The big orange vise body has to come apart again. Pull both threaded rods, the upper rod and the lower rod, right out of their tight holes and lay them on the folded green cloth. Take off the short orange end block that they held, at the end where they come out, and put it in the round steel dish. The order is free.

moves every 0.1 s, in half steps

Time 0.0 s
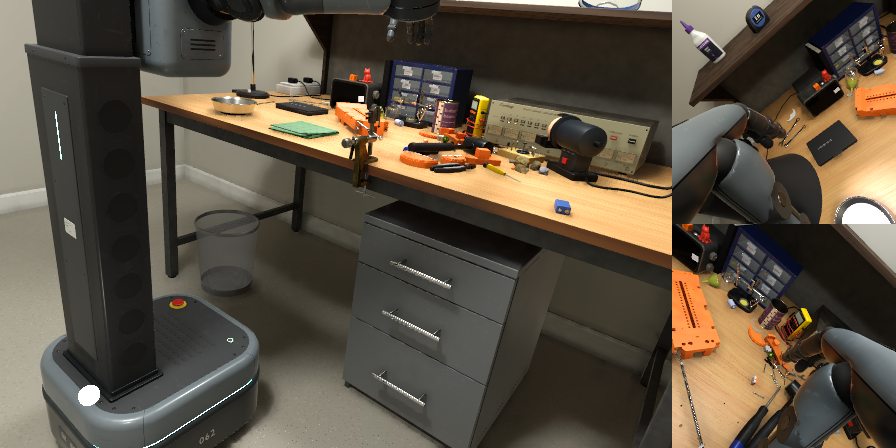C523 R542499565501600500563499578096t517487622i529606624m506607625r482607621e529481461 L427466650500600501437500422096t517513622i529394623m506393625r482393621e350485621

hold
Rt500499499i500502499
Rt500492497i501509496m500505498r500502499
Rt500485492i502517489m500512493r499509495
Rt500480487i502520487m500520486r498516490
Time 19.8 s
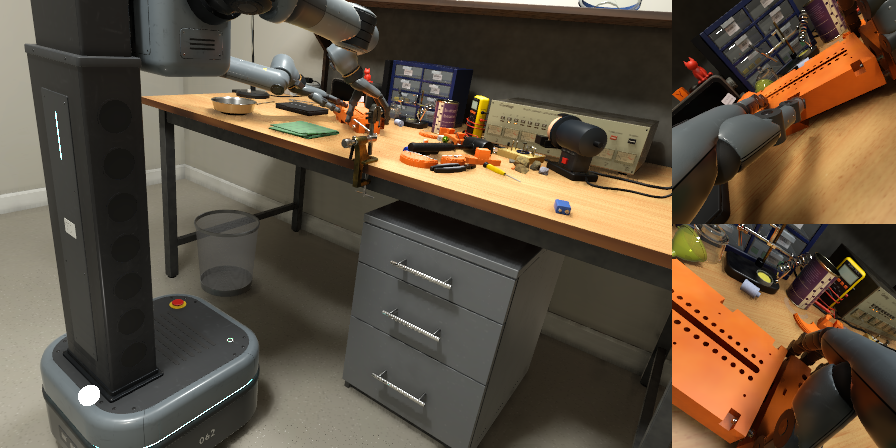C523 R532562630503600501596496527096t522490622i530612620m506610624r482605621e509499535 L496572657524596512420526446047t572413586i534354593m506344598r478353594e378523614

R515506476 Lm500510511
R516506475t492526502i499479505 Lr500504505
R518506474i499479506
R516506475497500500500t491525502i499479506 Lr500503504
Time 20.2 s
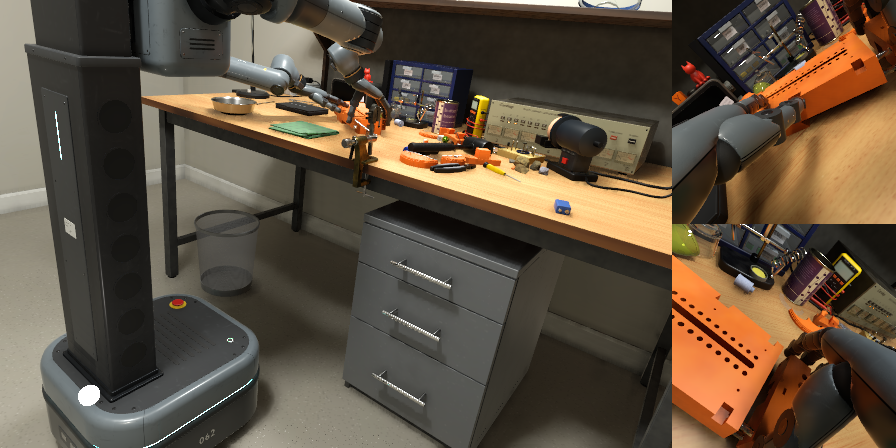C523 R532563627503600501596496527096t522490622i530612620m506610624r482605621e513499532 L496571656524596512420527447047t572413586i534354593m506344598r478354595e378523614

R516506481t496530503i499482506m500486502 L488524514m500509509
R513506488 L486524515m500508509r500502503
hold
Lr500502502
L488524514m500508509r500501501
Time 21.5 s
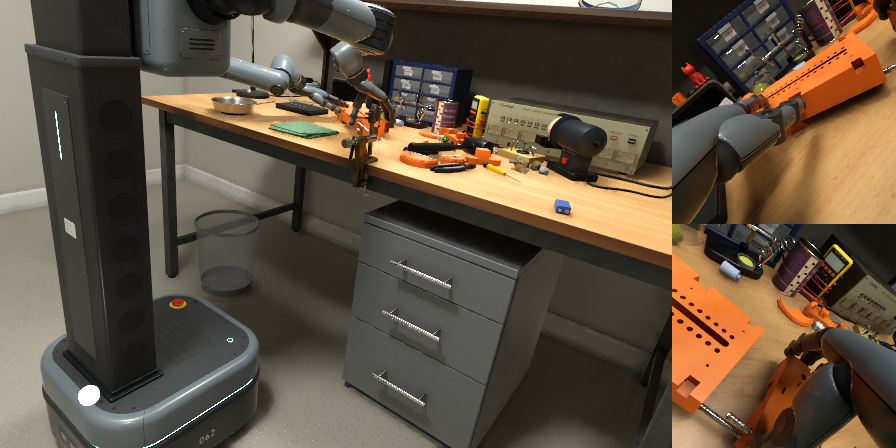C523 R534562618503600501596496527096t524490622i530613620m506610624r482605621e519499523 L497571656525596513419527448047t572413586i534354593m506345599r478354595e378523614

R520506460 Lm500505506r500499496
R520506460 L486524518m500505505r500498495
R518506467 Lm500505505r500498495
R514506479 Lm500505504r500499498
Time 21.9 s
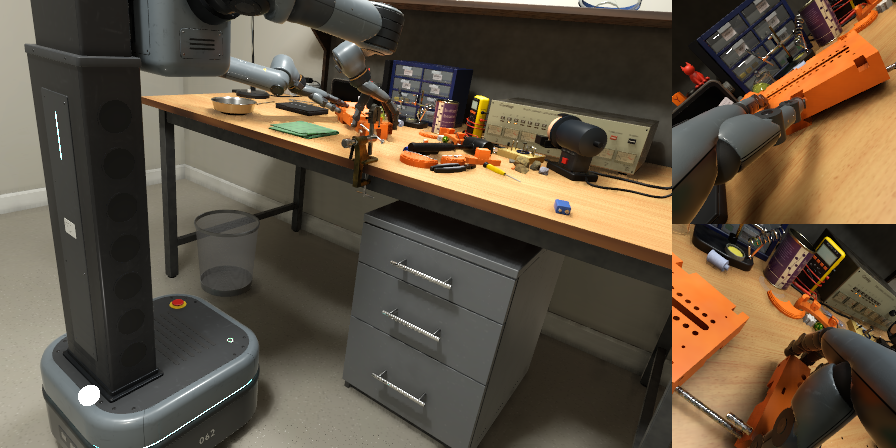C523 R536562611504600501596496527096t524490622i530613620m506610624r482605621e523498517 L496572656524596512419527448047t572413586i534354593m506344598r478351590e378523614

Lr500498498
Lm500505504
Lm500506506r500500501
R508504497t497530502i499481505 L491518514i500500501m500508509r500502503
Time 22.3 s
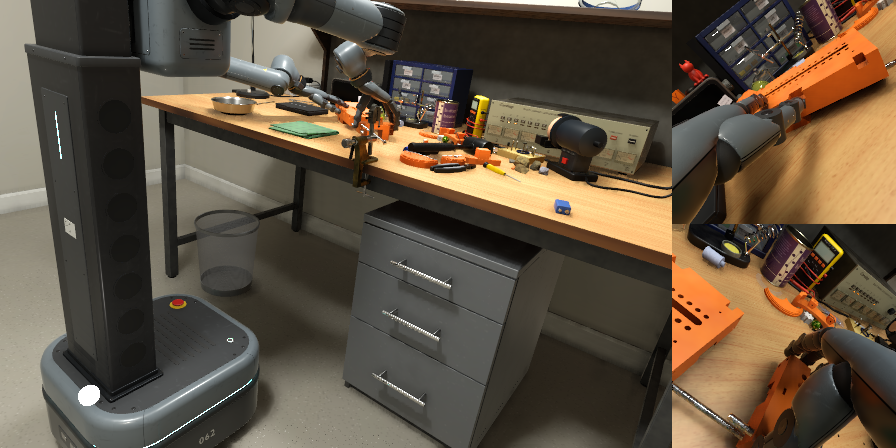C523 R537563610503600501596497527096t522490622i530613620m506610624r482605621e523498516 L496572656523596512419526447048t572413586i534354592m506343594r477349587e379523614

L491518514m500508510r500503505
R508504497 L489520516m500508510r500503506
R509504486 Lm500509511r500504507
R513504473500502500500 Lr501506508
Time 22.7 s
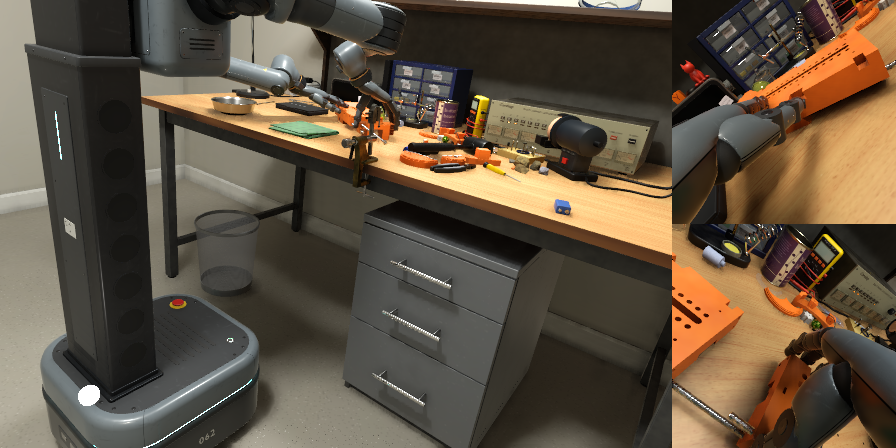C523 R537562610503600501596496527096t523491623i530614619m506611624r482605621e524498515 L496572656524596513420527447047t572413586i534354593m506344596r477350589e378523614

R519506461 Li500499499m500508511r501506508
R521506454 Lr501506508
R522504449 L486522518i500500499m500506508r501506508
R522504446 L485524524r501506509
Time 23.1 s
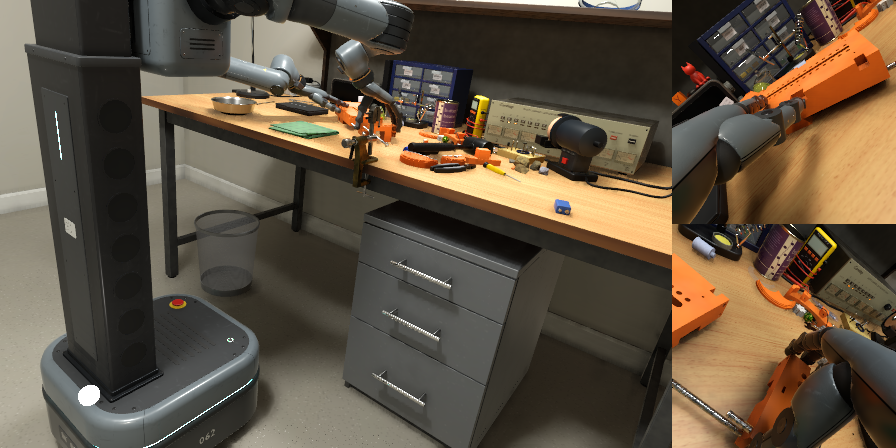C523 R538562603503600502596496528096t525491623i530614619m506611624r482605621e527497509 L496571656524596513419527448047t572413586i534354592m506344598r478351591e378523614

R524506445 L486524525m500506507
R524506445 L485524526m500505506r501507508
R525506446 L485526526
R523506448 Lm500503503
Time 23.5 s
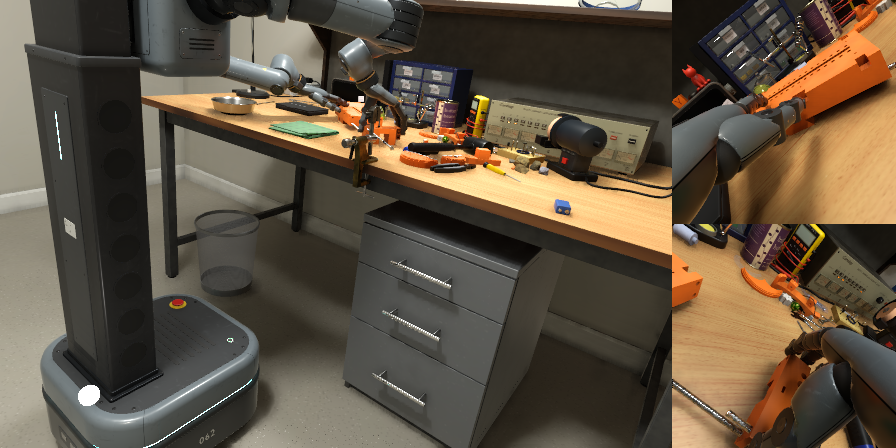C523 R540562593503600502596496528096t525491623i530614619m506611624r482605621e530495499 L496571657525596514419528449046t572413586i534354592m506346601r478353594e378523615

R522506449 L484528525
R521506452 Lm500502501r500504504
R521506454 Lm500501501r500504504
R519506458 L484526522m500500501r500503503
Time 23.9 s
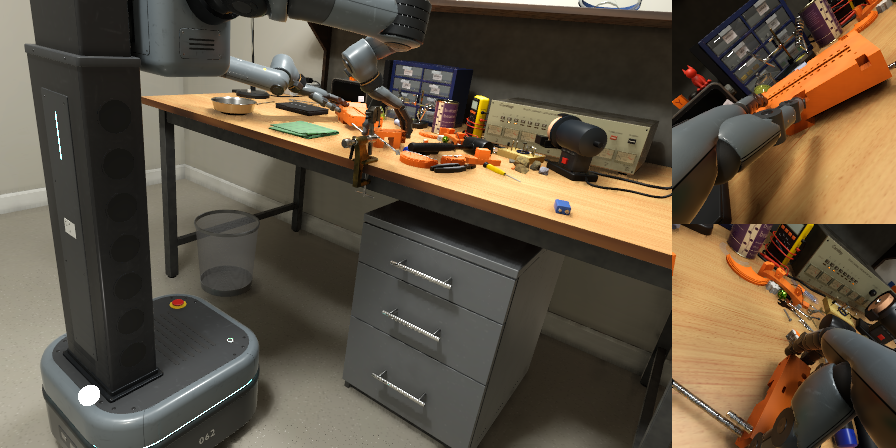C523 R542563584503600501596496528096t525491623i530614619m506611624r482605621e531493491 L496571657525596514419528449046t572413586i534354592m506346600r478353594e378523615

R516504471 L486512518m500501501r500503503
R510504487 L487500512m501500500r500503502
R506504498 L492496496m500499499r500502501
L498498474m500498498r500501499
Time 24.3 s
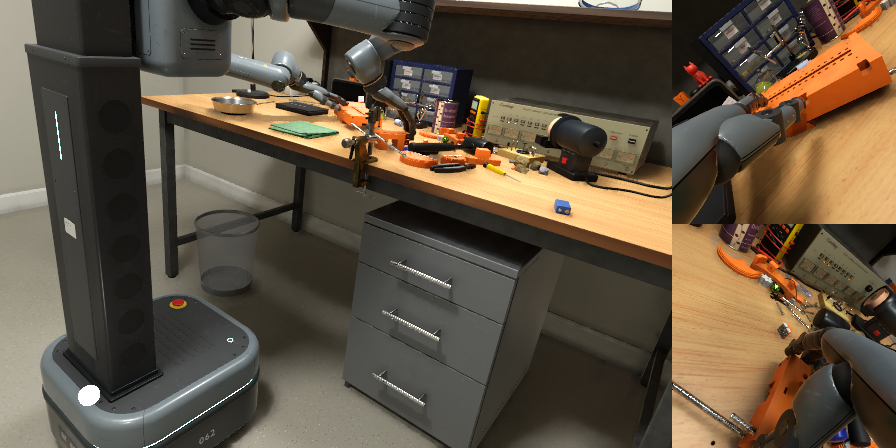C523 R544563580503600501596497527096t521492623i530614619m506612624r482605621e532492488 L496570657522597512420524446046t572413586i534354592m506345600r478354596e378521615

Rt501528502 L506506461m500498498r500499497
L510514463r500498495e505506496
L509524476r499496493
Rt503528502m499484502 L504530492r500497493
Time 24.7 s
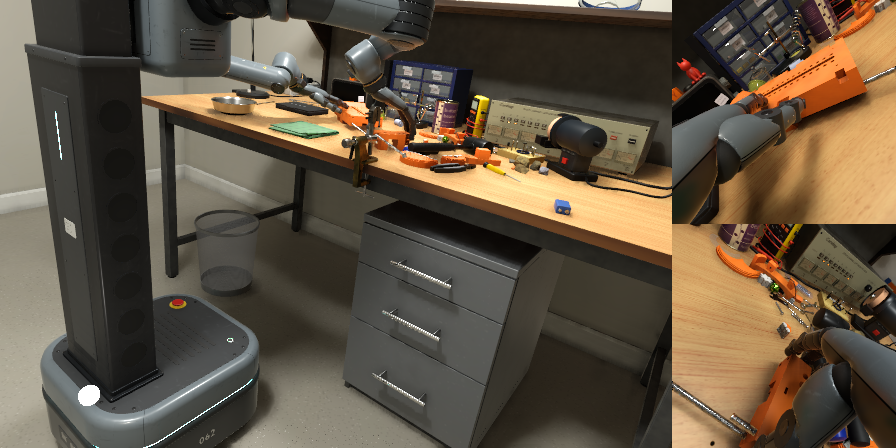C523 R544563580503600501596497526096t521492623i530614619m506612624r482605621e532492488 L496571650521597510422523442049t572413586i534354592m506341594r478353592e378523614

R503504490 L500526500i500500501r500499497
R506504478503502500500 L500518503i500502504m500504506
R510504470503504500500 L498516507m500506508r500500501
R512504469503504500500 L496514511m500507510r500501502
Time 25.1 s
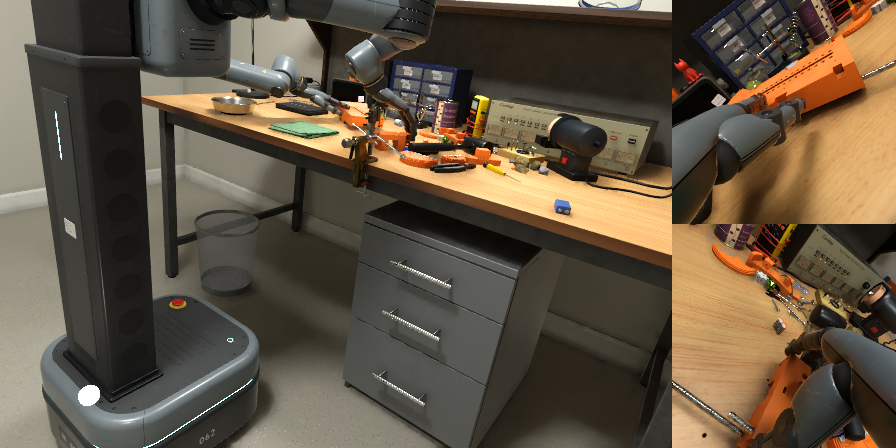C523 R544563577503600502596496526096t524492623i530614619m506611624r482605621e532491484 L497573650523597510421525444051t572413586i534352589m506339591r478351589e378524613

R512504469 Li499504505m500508510
R513504470500506500500t500528502i497480506m499484502 Li499504506m500508511r500501502
Ri497480506m499484502 Lm500509511r500501503
R505502494t502528502i497480506m499484502 Li499504506m500509512r500501504
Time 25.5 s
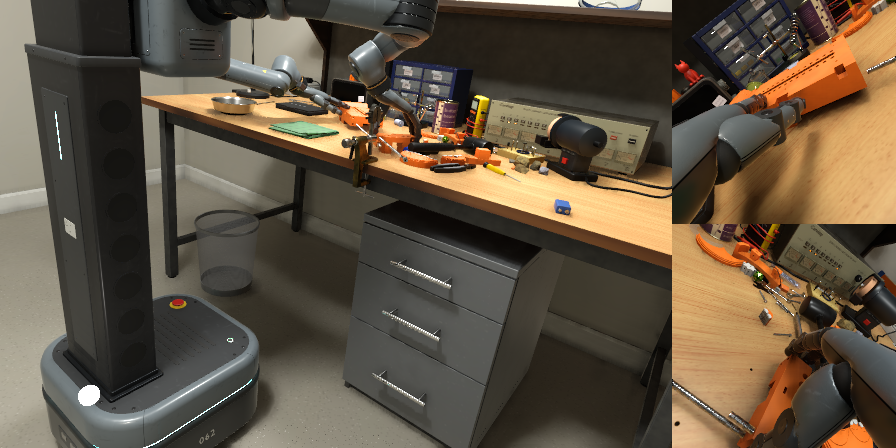C523 R546563571503600503597496524096t524492623i530614619m506611623r482605621e532489479 L497572650523597511421525444050t572413586i534353591m506341593r478352591e378524614

Ri497480506m499484502 Lm500510512r500502504
Ri497480506m499484502 L494518505493498508500m500510512r500501501
Ri497480506m499484502 L494520505i500504505m500510512
Ri497480506m498484502 L494520505m500510512r500500499
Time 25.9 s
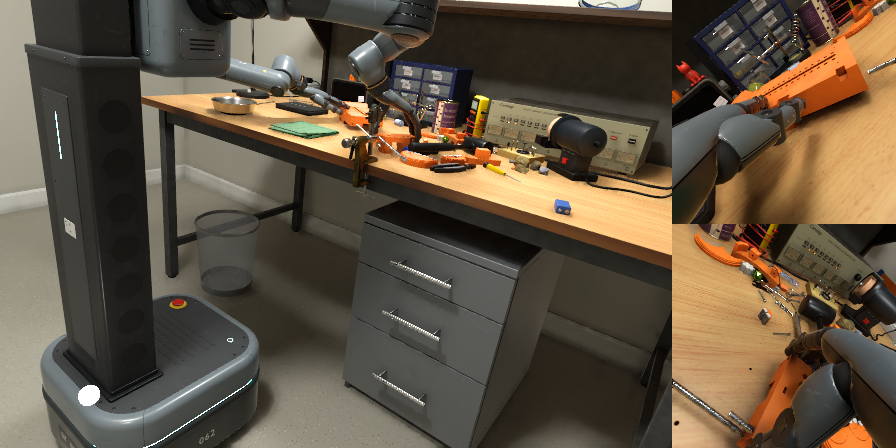C523 R546563571503600503597496524096t524492623i530614619m506611623r482605621e532490479 L497572651523597511421525444048t572413586i534354592m506342595r478353594e378524614

R500502507i497480506m498484502 Lr500499500
R500502513500502500500i497480506m498484502 Lm500510513
R498502521500504500500i497480506m498484502 Lm500511513
R498502524500504500500t501528502i497480506m498484502 L494520502m500511514
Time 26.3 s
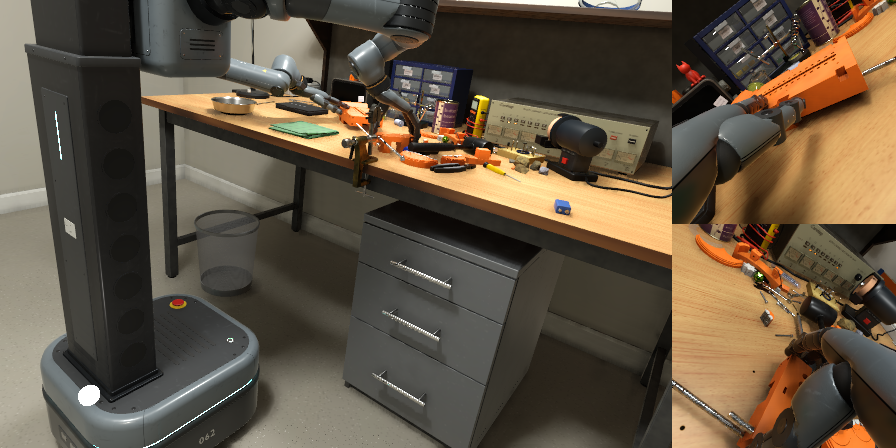C523 R546563573503600503597497523096t523492623i530614619m506611623r482605621e532490481 L497572651523597511421525444048t572413586i534354592m506342595r478353593e378524614

R498502524502504499500t503528502i497480506m498484502 L494522499m500512514
R498502524502504499500t505528502i497480506m498484502 L498522494
R496502525500504500500t506528502i497480506m498483503 L500522493
R495502534500504500500i497480506m498483503 L498522491m500513514r500499499
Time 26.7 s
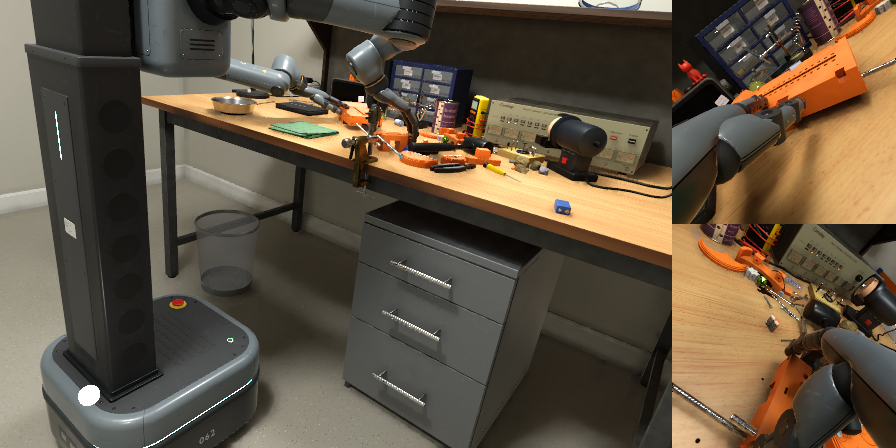C523 R545563577503600503598497521096t522492623i530614619m506612623r482605621e532492485 L497572651523597511422525443048t572413586i534354593m506342595r478353593e378525613

R495502541t507528502i497480506m498483503 L497522490m500513515
R493502548i496480506m498483502
R493502550t508528502i496480506m498483502 L498522494m500514515
R491502552i496480506m498483502 Lm500514516
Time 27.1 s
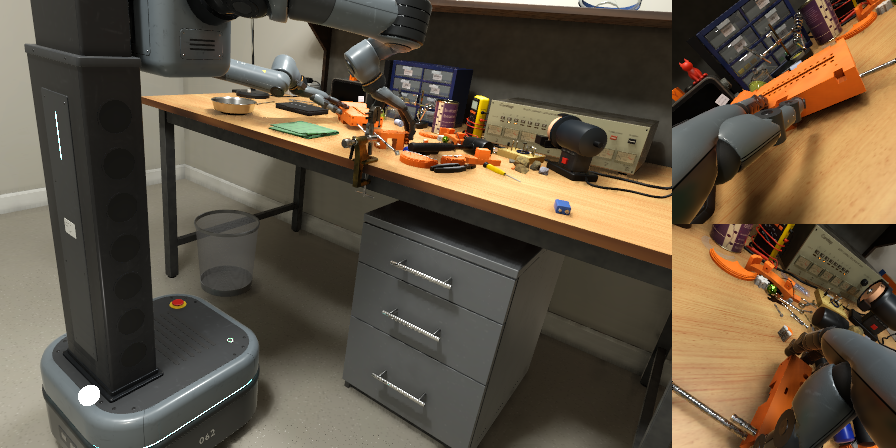C523 R544563584503600502598497520096t522492623i530613619m506612623r482605621e531494493 L497572650523597511423525442048t572413586i534354593m506342595r478352592e378525613

R491502554i496480506m498483503 Lm500514516r500501501
R491502554t509528502i496480506m497483503 Lm500514516
R491502554i496480506m497483503 Lm500515516
R491502554i496480506m497483502 Li500503503m500515517
